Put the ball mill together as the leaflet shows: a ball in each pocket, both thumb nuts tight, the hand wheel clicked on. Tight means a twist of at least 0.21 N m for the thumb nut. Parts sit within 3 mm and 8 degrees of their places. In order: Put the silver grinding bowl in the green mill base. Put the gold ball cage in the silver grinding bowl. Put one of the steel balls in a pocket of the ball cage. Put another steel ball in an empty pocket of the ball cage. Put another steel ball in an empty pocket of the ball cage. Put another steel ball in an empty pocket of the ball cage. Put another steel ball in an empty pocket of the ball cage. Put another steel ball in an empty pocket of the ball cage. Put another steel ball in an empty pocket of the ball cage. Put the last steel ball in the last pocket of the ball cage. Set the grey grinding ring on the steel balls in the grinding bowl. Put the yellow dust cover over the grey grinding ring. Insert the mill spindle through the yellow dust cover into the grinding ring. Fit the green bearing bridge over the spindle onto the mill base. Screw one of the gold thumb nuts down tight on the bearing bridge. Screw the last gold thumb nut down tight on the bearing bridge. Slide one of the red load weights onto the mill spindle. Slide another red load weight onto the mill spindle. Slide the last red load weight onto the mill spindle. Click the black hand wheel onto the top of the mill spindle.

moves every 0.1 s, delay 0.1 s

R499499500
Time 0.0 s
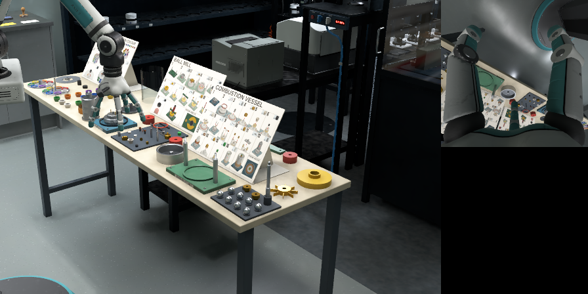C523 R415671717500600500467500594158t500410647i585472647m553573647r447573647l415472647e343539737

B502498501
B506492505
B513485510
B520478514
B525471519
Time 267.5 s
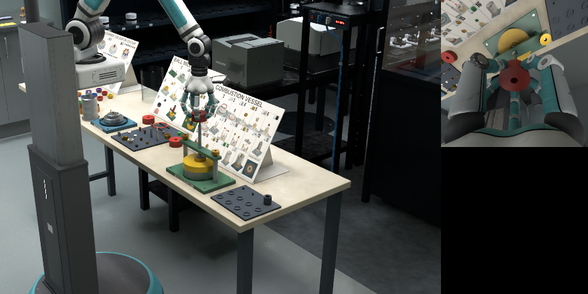C523 R484682759499600500430499428050t500468645i530491645m519527645r480527645l468490645e422543784

R499502500
R498502500
R498502500
R499503501
R499503501
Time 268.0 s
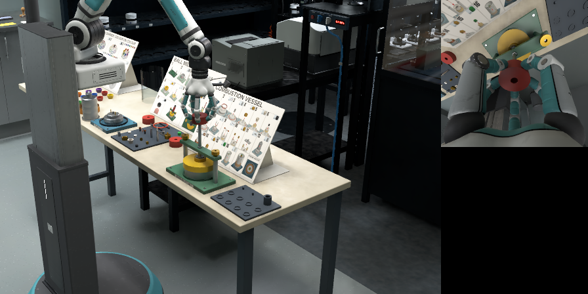C523 R484685759499600500430499428050t500468645i530490645m519527645r480527645l468491645e423544783

R499502500
R498502500
R499502500
R499502500
R499502500
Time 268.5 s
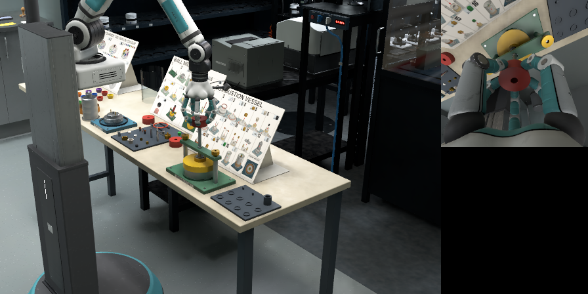C523 R484688759499600500430499428050t500468645i530490645m519527645r480527645l468491645e425545782

R499501500
hold
hold
R498497501
hold
R499503500
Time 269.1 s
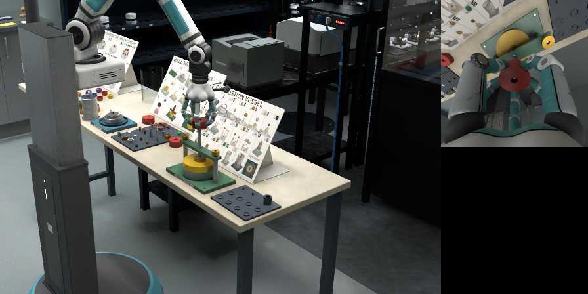C523 R484689759499600500430499428050t500468645i530490645m519527645r480527645l468491645e426546782

R499512500
R499520500
R499523500
R498524500
R498525501
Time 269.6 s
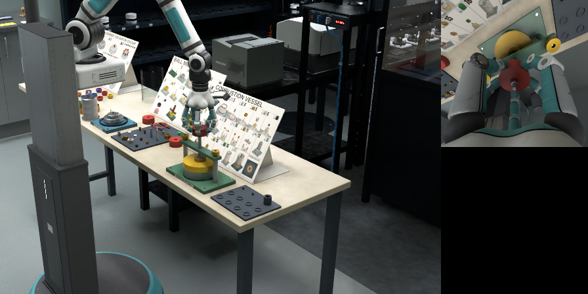C523 R484698759499600500430499428050t500468645i530490645m519527645r480527645l468491645e431551780

R498521501t499531482m470466468r531465467
R499513500
R499506500
hold
hold
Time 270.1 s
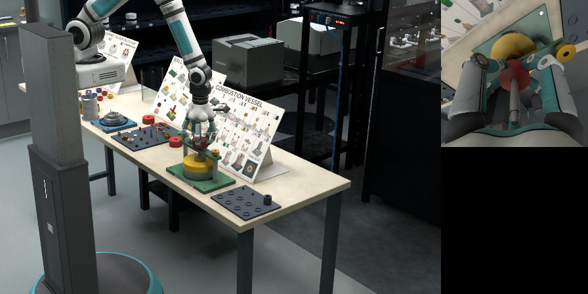C523 R484709759499600500430499428050t500468645i530490645m519527645r480527645l468491645e437557777

hold
hold
R498499500t499527485i464511476m473470474r528469473l539510475
Rt500512495i483505492m487486492r513485492l518505492
R499499501t500499500i499500500m500500501r500500501l500500501
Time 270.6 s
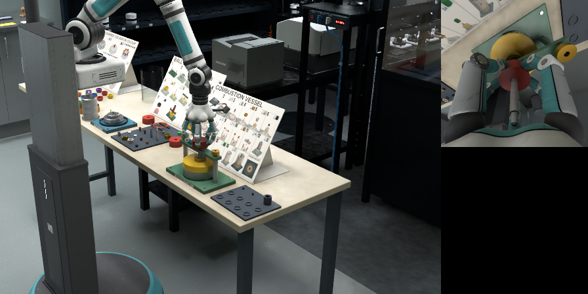C523 R484709759500600500430500428050t500468645i530490645m519527645r480527645l468490645e437557777

Ri501500500l499500500
Rm500500499r500500499
Rt500500499m500500499r500500499l500500499
Rt500498500i501499500m500501499r500501499l499499500
R499499500t500494500i507497500m503504500r497504500l495498500
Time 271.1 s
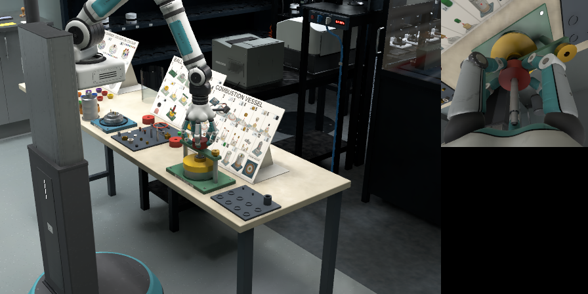C523 R484709759499600500430499428056t500465645i533490646m521529646r478529646l466490646e437557778

Rt500489501i512495500m506509500r494509500l490496500
Rt500491501i510497501m506508501r495508501l492497501
Rm503504501r497504501
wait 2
R498500501l500499500
hold
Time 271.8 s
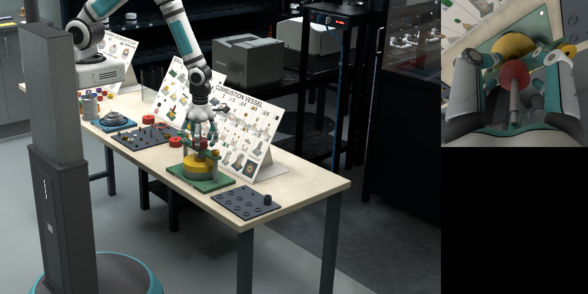C523 R484709759499600500430499428075t500455646i544486647m527537647r473537647l457486647e437557778

hold
R499498500
R499490500
R499479500
R498465501
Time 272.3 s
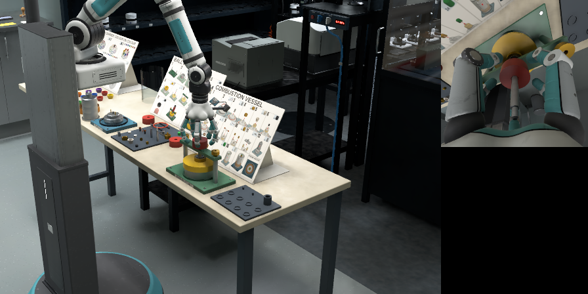C523 R484706759500600500430500428075t500455646i544486647m527537647r473537647l457486647e436556778

R498455501
R498454502
R497459505500499500500
R491470518500498501500
R484481533500497501500
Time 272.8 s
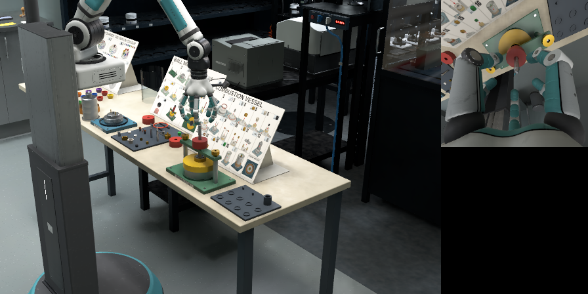C523 R483684761500600500431500427075t500455646i544486647m527537647r473537647l457486647e423544783

R480491543500496500500
R477497547501496500500
R476502548501495500500
R477504548500494500500
R477505548501494500500
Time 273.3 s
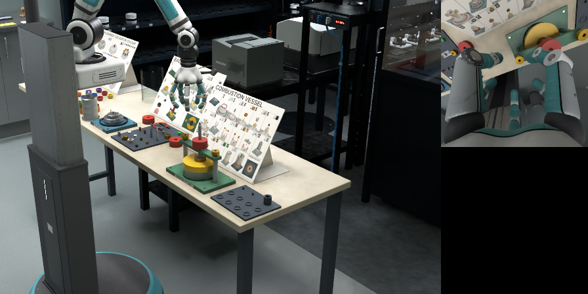C523 R472681786500600499438499422075t500455646i544486647m527537647r473537647l457486647e413537794

R477506548501494500500
R477506548501494500500
R477506548501493501500
R477507547501493501500
R478507547501493500500
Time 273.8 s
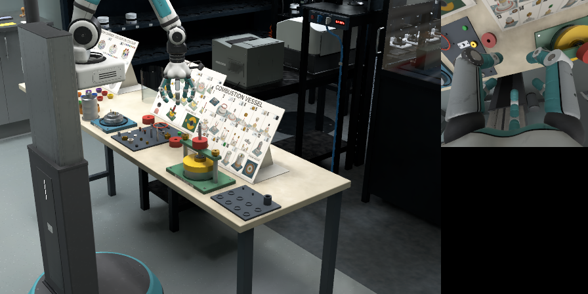C523 R460685813499600499448499415075t500455646i544486647m527537647r473537647l457486647e409535805

R478507548501493500500
R477507548501493500500
R477506547501492500500
R478506547501492500500
R479507548502493500500
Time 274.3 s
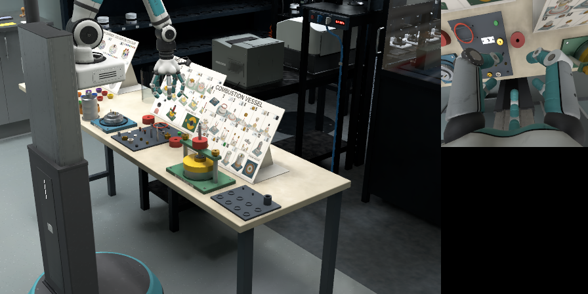C523 R447689840500600499461499408075t500455646i544486647m527537647r473537647l457486647e407535817

R478507548502493501500
R478506548501493501500
R478506548501493500500
R478507547501493500500
R478509547501493501500
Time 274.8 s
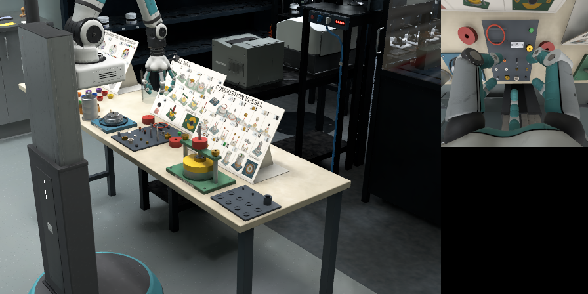C523 R435693867501600499474499404075t500455646i544486647m527537647r473537647l457486647e405539831

R479512547501493501500
R479516546501493500500
R480522543501494500500
R482528539502494501500
R485535534502495501500
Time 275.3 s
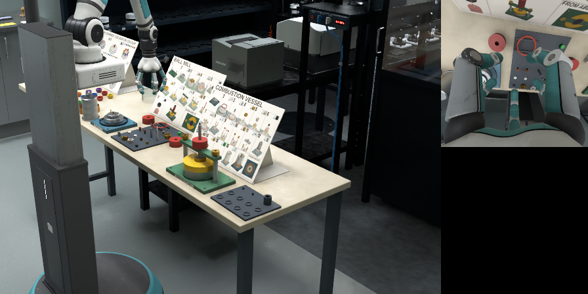C523 R424702892500600499486499401075t500455646i544486647m527537647r473537647l457486647e402547849

R487540528501495500500
R491545520501496500500
R495547512501496500500
R498540505
R499529501501499500500
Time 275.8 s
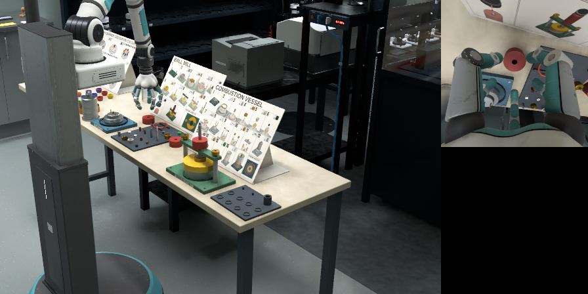C523 R418726904500600499495499400075t500455646i544486647m527537647r473537647l457486647e404566869

R500515499
hold
R500499498
hold
hold
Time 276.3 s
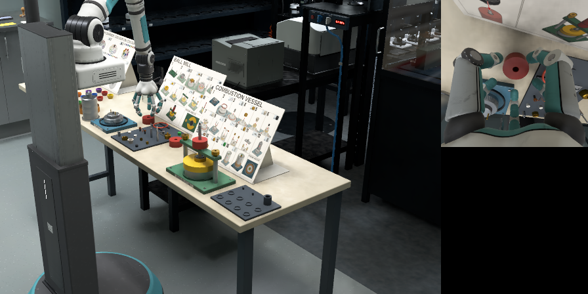C523 R418732905500600500495500400075t500455646i544486647m527537647r473537647l457486647e405573873

R500499499
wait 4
R501499498
R501499497
hold
hold
R500509498i499500500m500499500r501499500l501501500
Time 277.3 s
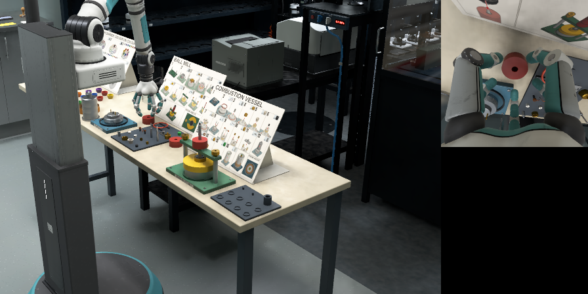C523 R418732904500600500495500400075t500455646i544486647m527537647r473537647l457486647e405573872

R501518498t500504500i495501500m498496500r503496500l504502500
R501519498t500507500i492502500m496494500r505494500l507503500
R501515499t500510500i490503500m494492500r506492500l510503500
R500508498t500511500i489504500m493491500r507491500l511503500
Rt500505500i495502500m497496500r503495500l505501500
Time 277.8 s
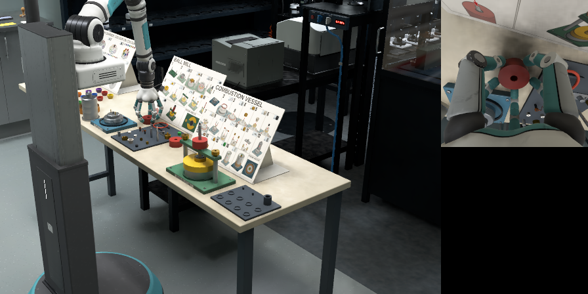C523 R419740904500600500495500400059t500463646i536488647m522530647r478530647l464489647e407580875

Rt500499500i495502500m497496500r503495500l501500500
Rt500508497i489503496m494492496r506491496l511503496
Rt500522491i472509486m483477487r517477486l528509486
Rt500533483i460513473m476467474r525467473l541513473
Rt500533481i458514470m475466472r526465471l542513471
Rt500531483i460513473m475467474r525466473l541512473
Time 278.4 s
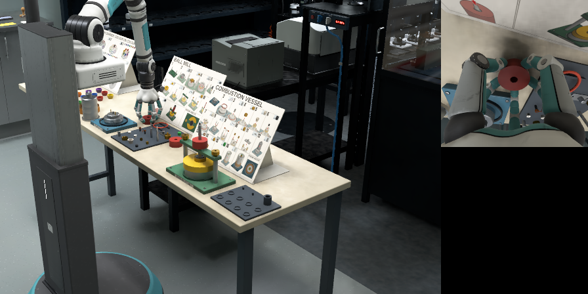C523 R419741904500600500495500400050t500466646i531490646m520526646r481526646l468491646e407580876

Rt500530484i461513474m475468475r524466474l540511474
R500498499r524466473
Rl541510474
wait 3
R500497499
hold
hold
R500487499
R500475499
R500462499
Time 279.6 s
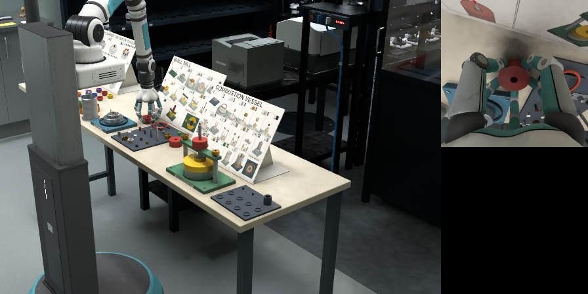C523 R419739904500600500495500400050t500466646i531490646m519526646r481526646l468490646e407579875

R500451497
R502445494
R504446490
R507449483i461512474m475469475l541509474
R511453475
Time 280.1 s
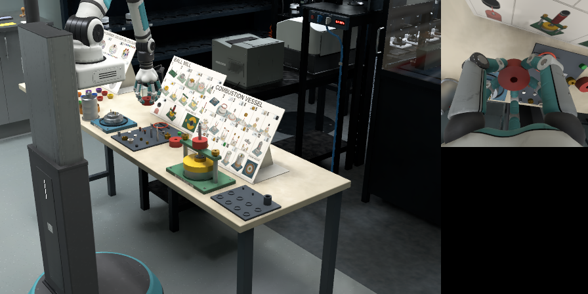C523 R420714902500600500495500400050t500466646i531490646m519526646r481526646l468490646e403559862

R515460467
R517466462
R519472458
R520478455
R521483453
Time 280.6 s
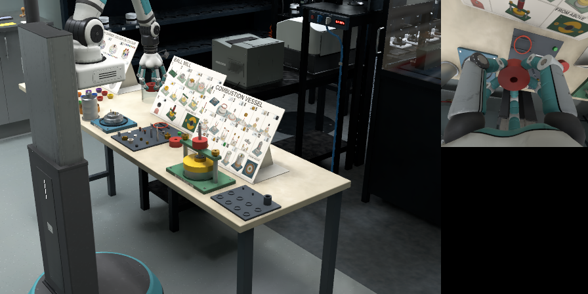C523 R428694884500600500495500400050t500466646i531490646m519526646r481526646l468490646e401542841

R522487452
R522490452
R522491451
R522491451
R522491451
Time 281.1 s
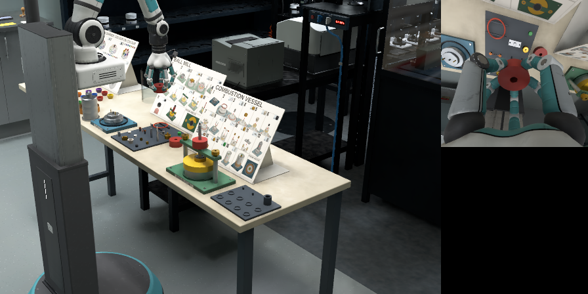C523 R440687858500600501495501400050t500466646i531490646m519526646r481526646l468490646e403536825

R522491451
R522491451
R523491451
R523491451
R522491451i461511474m475469475r526467473
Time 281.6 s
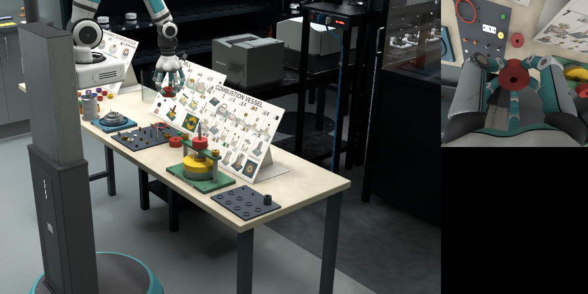C523 R451683832500600501495501400050t500466646i531490646m519526646r481526646l468490646e403533812

R522491451
R523491451
R523492451
R523492452
R523491452
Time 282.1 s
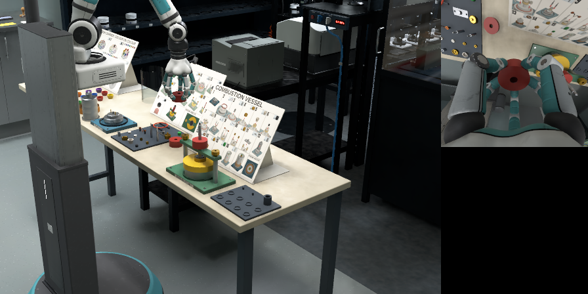C523 R463680805500600501495501400050t500466646i531490646m519526646r481526646l468490646e405533802

R522492451
R522493451
R523494451
R523496451
R522501452
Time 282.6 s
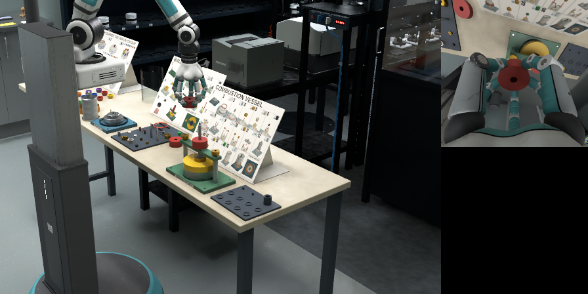C523 R475676779500600501495501400050t500466646i531490646m519526646r481526646l468490646e411536793

R520506456
R514511470
R507514485
R502509495
Ri460510474m474469475l541508474
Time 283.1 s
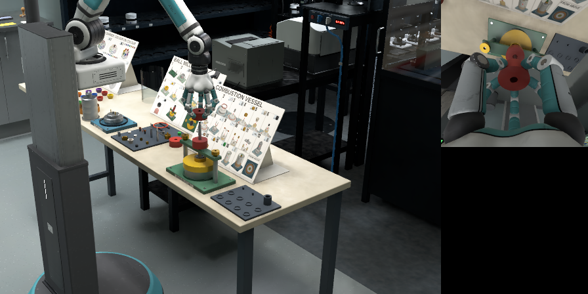C523 R484681759500600501495501400050t500466646i531490646m519526646r481526646l468490646e421543784

hold
hold
hold
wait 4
R498498502
hold
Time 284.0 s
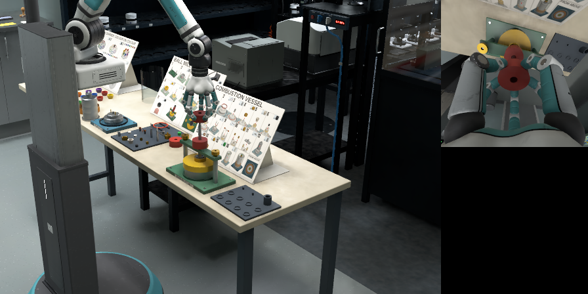C523 R484682759500600500495500400050t500466646i530490646m519526646r481526646l468490646e422543783

hold
hold
R498498500
R498500500
R498502500
R498502500
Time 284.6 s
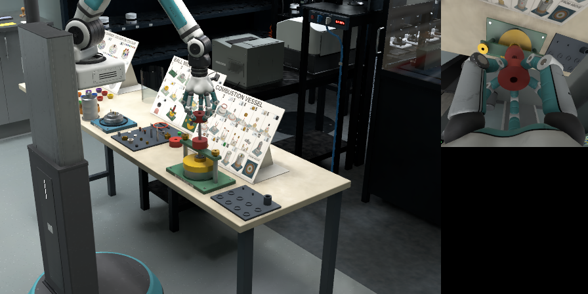C523 R484683759500600500495500400050t500466646i530490646m519526646r481526646l468490646e422543783

R498502500
R499502500
R499502500
R499502501
R498502501
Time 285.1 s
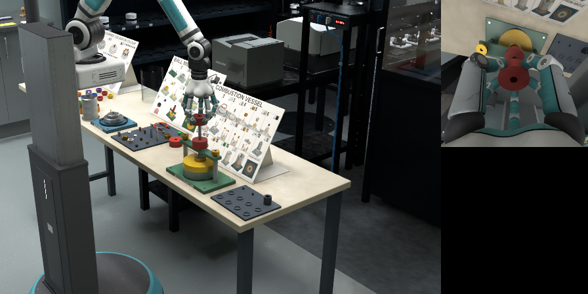C523 R484686759500600500495500400050t500466646i530490646m519526646r481526646l468490646e423544783

R498502500
R499502500
R499503500
R499497500
hold
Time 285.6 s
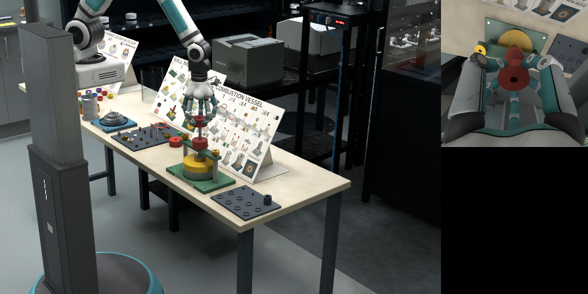C523 R484687759500600500495500400050t500466646i530490646m519526646r481526646l468490646e424545782

R499498500
Rr526467472l542507474
hold
hold
R499493501
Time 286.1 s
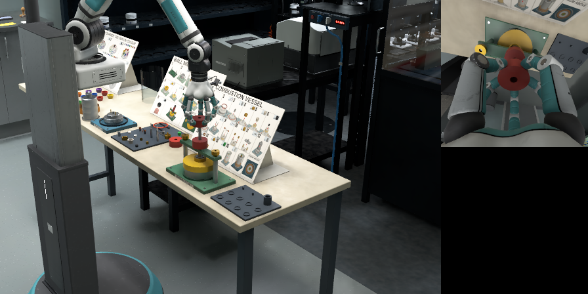C523 R484687759500600500495500400050t500466646i530490646m519526646r481526646l468490646e424545782

R499489501
R498487501
R498488500
R499492500
hold
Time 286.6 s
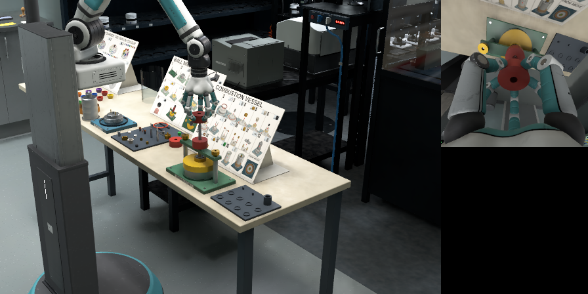C523 R484683759500600500495500400050t500466646i530490646m519526646r481526646l468490646e422543783

hold
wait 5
R499499499
R499500499499500499500
R499502499
R499502500
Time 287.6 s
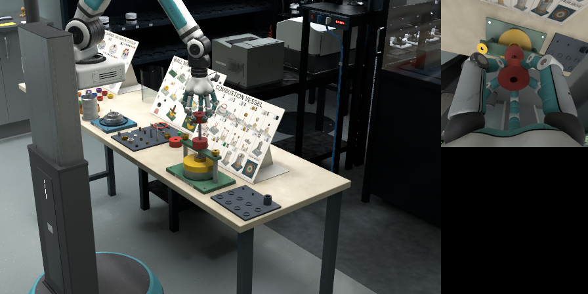C523 R484683759500600499495499400050t500466646i530490646m519526646r481526646l468490646e422543783

R499502500
R499502500
R499503500
R499502501
R498502501
